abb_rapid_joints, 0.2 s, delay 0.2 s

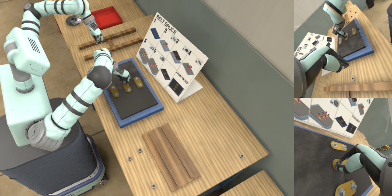R joints 136 23 -112 93 123 -94 162, 519 14 913, 0 0 -100, 74 -67 0, 6, tips 13 26 104, 13 52 106, 6 38 53. L joints 72 95 -40 112 144 -79 -6, 471 271 1004, -1 1 -100, -42 91 1, 0, tips 11 -40 102, 18 -37 104, 3 -41 105. Torso joints 157. Base. Camera 290 -717 1887, 25 50 -83, 90 -44 0
T_ROB_R: MoveAbsJ [136.4,22.8,-112.1,93.2,123.4,-94.4,161.5], vmax, fine, tool0;
T_ROB_R: g_MoveTo 6.1;
T_ROB_R: Set_thumb [13.3,25.8,104.2];
T_ROB_R: Set_index [12.9,51.6,105.7];
T_ROB_R: Set_middle [5.6,37.6,52.8];
T_ROB_L: MoveAbsJ [71.7,95.3,-40.3,112.1,144.1,-79.2,-5.7], vmax, fine, tool0;
T_ROB_L: g_MoveTo 0.0;
T_ROB_L: Set_thumb [10.6,-39.6,102.4];
T_ROB_L: Set_index [17.8,-37.0,103.7];
T_ROB_L: Set_middle [3.0,-41.1,105.0];
Set_torso [157.4];
Set_base [0.0,0.0,0.0];

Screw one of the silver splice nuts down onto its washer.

T_ROB_R: MoveAbsJ [136.4,22.7,-112.1,93.2,123.4,-94.4,161.6], vmax, fine, tool0;
T_ROB_R: g_MoveTo 10.2;
T_ROB_R: Set_thumb [13.1,23.3,104.7];
T_ROB_R: Set_index [13.1,55.3,105.8];
T_ROB_R: Set_middle [5.6,37.4,54.9];
T_ROB_L: MoveAbsJ [71.6,95.3,-40.3,112.0,144.1,-79.2,-5.8], vmax, fine, tool0;
T_ROB_L: Set_thumb [14.4,-47.0,99.4];
T_ROB_L: Set_index [17.0,-33.3,101.9];
T_ROB_L: Set_middle [3.6,-37.2,103.0];
